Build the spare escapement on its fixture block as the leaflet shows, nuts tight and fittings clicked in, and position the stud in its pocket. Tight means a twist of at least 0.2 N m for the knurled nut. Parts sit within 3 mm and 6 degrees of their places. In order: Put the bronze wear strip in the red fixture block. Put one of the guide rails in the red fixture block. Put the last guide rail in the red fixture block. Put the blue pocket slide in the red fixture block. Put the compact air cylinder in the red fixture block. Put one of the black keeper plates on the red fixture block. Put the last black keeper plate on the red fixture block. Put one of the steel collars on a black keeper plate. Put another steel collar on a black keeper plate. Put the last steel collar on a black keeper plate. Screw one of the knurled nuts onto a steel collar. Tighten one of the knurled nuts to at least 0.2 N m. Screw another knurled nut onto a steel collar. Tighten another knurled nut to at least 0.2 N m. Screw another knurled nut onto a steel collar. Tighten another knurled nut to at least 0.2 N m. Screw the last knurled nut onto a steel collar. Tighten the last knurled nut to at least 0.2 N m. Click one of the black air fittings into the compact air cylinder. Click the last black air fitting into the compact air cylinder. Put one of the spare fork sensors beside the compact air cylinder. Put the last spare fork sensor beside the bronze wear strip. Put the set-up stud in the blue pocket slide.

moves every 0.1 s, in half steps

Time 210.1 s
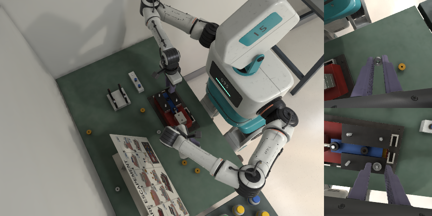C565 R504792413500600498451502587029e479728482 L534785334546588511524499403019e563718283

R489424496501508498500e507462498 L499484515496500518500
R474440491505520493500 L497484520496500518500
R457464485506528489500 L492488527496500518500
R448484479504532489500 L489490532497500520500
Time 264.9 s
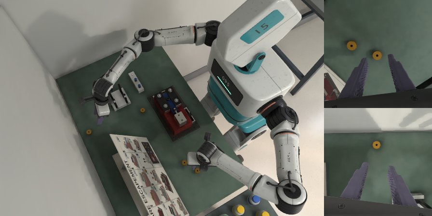C565 R414798372468594487463501593044e474737442 L534809316500600499600500497045e592717271

R433540467491474522500 L499524497
R435548468489478520500 L498524499
R452556474492486512500 L499522497
R470556482496494507500 L499518497502498501500
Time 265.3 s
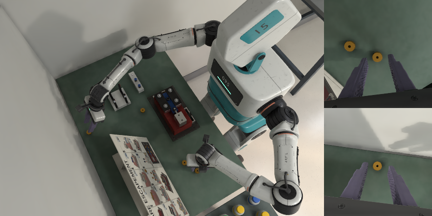C565 R402809366461589477450501587044e474744437 L534814315501600499600499498045e590719271

R484548486 L499512497
R490534491 L500508500
R495516496 L500504500
R498506499 L500502500
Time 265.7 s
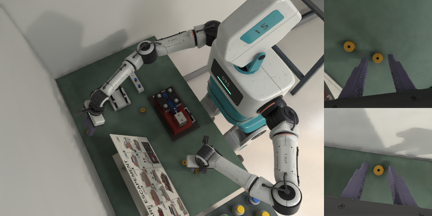C565 R400815364460588476450501587044e476748433 L534816315500600499600500499045e590720271

R499502502500500500500 Le499492504
R500500500
hold
hold
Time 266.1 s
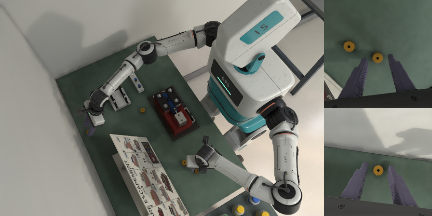C565 R400815364460588476450501587044e476749433 L534816315500600499600500499045e590719271

hold
R499512502 L500512500
R497522503 L500522500
R495526503 L500524500
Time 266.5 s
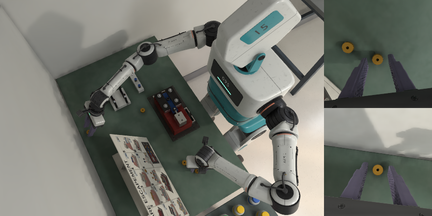C565 R399818365460589476450501587044e476750433 L534819315500600499600500499045e589720271

R496524501 L501524498497500501500e495520496
R498524499 L501524498
R498524499 L500522500e499524496
R498516499 L498514499
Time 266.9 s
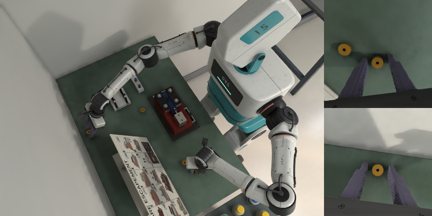C565 R399824365460589476450501587044e477753431 L534824315500600499600500499045e588725271

hold
hold
hold
R499500502500500500460 L500500500500500500460
R499500502500500500460 L500500500500500500460
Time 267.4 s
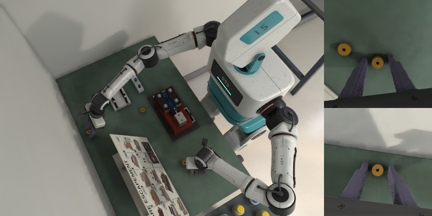C565 R398824365460588476450501587044e477753431 L533824315500600498600500499045e588725270

R500500500500500500460 L502500501500500500460
hold
R500500500500500500475 L500500500500500500475
hold
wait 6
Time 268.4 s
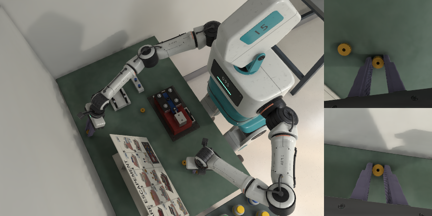C565 R398824365460588476450501587025e477753431 L534824315500600498600500499025e588725270

R506482502500498500500 L500484500
R511460506500496500500e488476530 L500466500
R518438510500494500500 L500446500
R525428514501490498500 L500436500
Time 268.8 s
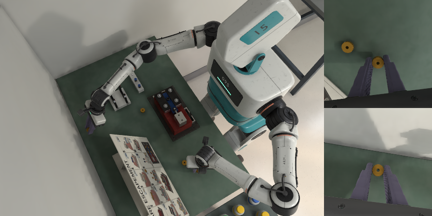C565 R401816366460588475448500585025e475749437 L534817315499600498600500499025e591723270

R528426516499482497500 L501430503
R530434516499474497500 L501430504
R530450518500470500500 L497432509
R528464518500466500500 L494438517e494466511
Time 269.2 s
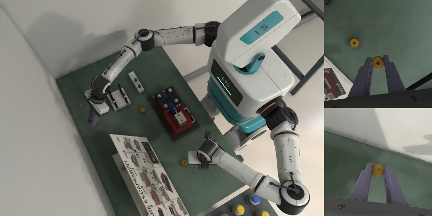C565 R407801370465588468434501575025e473744449 L533801316499600498600501499025e594717271

R524474516501464498500 L491448533501498498500
R524478516501464498500 L489458547
R524484516500466500500 L488468555
R524486516500466500500 L486474561
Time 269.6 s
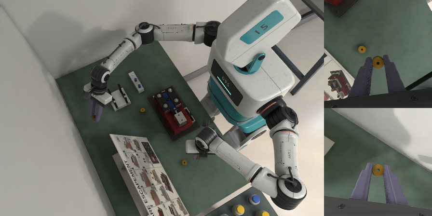C565 R412796374475588460416501554025e474743457 L531792325500600498600500500025e587710275

R523488518500466500500 L483474564
R524490516500466500500e501494522 L481474565
R523490518501466498500 L482474566502498501500e454470537
R523490518501464498500 L485476565
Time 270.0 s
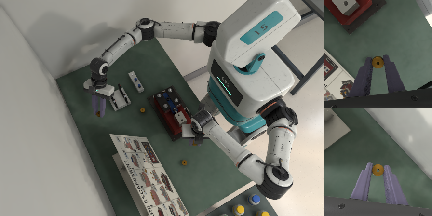C565 R416794378487589456405501530025e474742462 L527786340501600498600500500025e576704282

R523490520500464500500 L483476564
R523490518500466500500 L483480564500500500500
R525488519500466500500 L483484564
R525488519500466500500 L482488566500498500500
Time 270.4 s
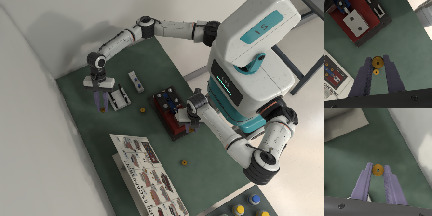C565 R421792382499589454400501503025e475742465 L524782354500600498600500501025e566699292

R525488521500466500500 L480494567502498501500
R524488523500466500500 L476500566
R525488521500466500500 L475504563502498501500
R523488520501464498500 L475506563
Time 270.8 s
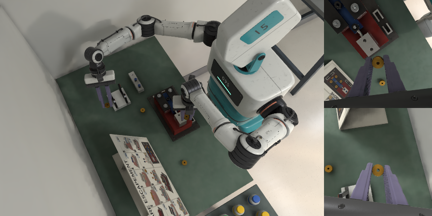C565 R426789386511588455403501477025e475742466 L519781368501600498600499502025e556697304

R523488520501464498500 L477506564
R523488520500466500500 L476506566
R522488522500466500500 L479506565499498502500
R522488522500466500500 L481504565
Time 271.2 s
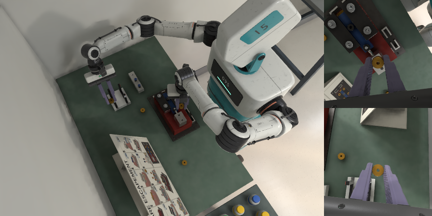C565 R431786390523588459412501452025e474741464 L513783383501600498600499503025e548698317

R525488521500466500500 L479506565
R523488520500466500500 L477510562502498501500
R518488521502468501500 L484524547
R517490518502474501500e497488495 L492536529
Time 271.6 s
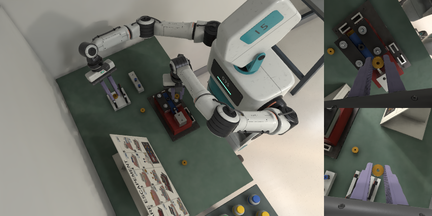C565 R435784395533588467428501431025e474740462 L509786396501600498600499504025e542700329

R514494515500480500500 L496536511
R509494511501486498500 L497526501
R504498506 L501514498
R502500501500498500500
